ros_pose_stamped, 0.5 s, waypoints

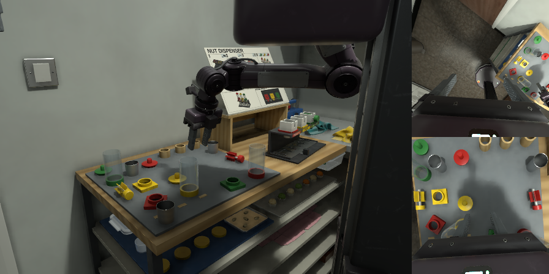R 336 -282 133, 26 -15 -96, -48 -88 0, 46. L 519 203 458, 0 0 -100, 0 -100 0, 110. Base. Camera 27 487 411, 33 -90 -30, -94 -34 -1
right_pose: {position: {x: 0.3359, y: -0.2820, z: 0.1334}, orientation: {x: 0.958, y: -0.243, z: 0.144, w: 0.039}}
right_gripper: {position: 0.0456}
left_pose: {position: {x: 0.5194, y: 0.2030, z: 0.4577}, orientation: {x: -1.000, y: 0.000, z: 0.000, w: 0.000}}
left_gripper: {position: 0.1100}
base: {forward: 0.0000, left: 0.0000, turn_left: 0.000}

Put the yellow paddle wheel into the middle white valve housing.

right_pose: {position: {x: 0.4488, y: -0.1285, z: 0.0970}, orientation: {x: 0.954, y: -0.258, z: 0.144, w: 0.040}}
left_pose: {position: {x: 0.5198, y: 0.2034, z: 0.4575}, orientation: {x: -1.000, y: 0.000, z: 0.001, w: 0.000}}
base: {forward: 0.0001, left: 0.0000, turn_left: 0.000}
